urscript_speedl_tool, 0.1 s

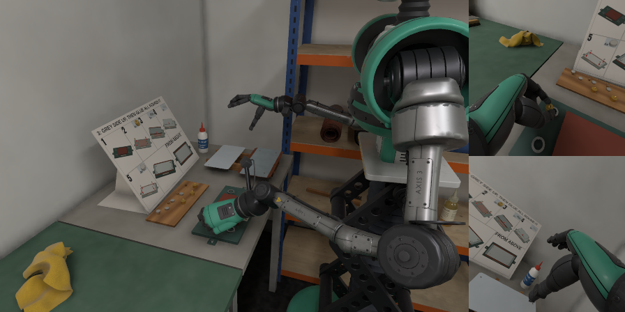R 23 372 1147, -68 70 21, -67 -71 20, 96, tips 15 -12 123, 21 106 124, 4 106 125, -13 107 122, -28 104 102. L -74 533 719, -28 74 61, 92 1 40, 3, tips 15 -35 124, 16 -60 125, 7 -45 63, -10 -42 56, -22 -41 51. Base. Camera 579, 0 43 90, 100 1 0

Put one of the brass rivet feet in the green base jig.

speedl(in_tool([0.000, 0.000, 0.000, 0.00, 0.00, 0.00]), a=5) # right
rq_move(0) # right
set_thumb([0.000, 0.000, 0.000]) # right
set_index([0.000, 0.000, 0.000]) # right
set_middle([0.000, 0.000, 0.000]) # right
set_ring([0.000, 0.000, 0.000]) # right
set_little([0.000, 0.000, 0.000]) # right
speedl(in_tool([-0.003, 0.005, 0.056, 0.00, 0.00, 0.00]), a=5) # left
rq_move(254) # left
set_thumb([0.000, 0.000, 0.000]) # left
set_index([0.000, 0.000, 0.000]) # left
set_middle([0.000, 0.000, 0.000]) # left
set_ring([0.000, 0.000, 0.000]) # left
set_little([0.000, 0.000, 0.000]) # left
set_base([0.000, 0.000, 0.00])
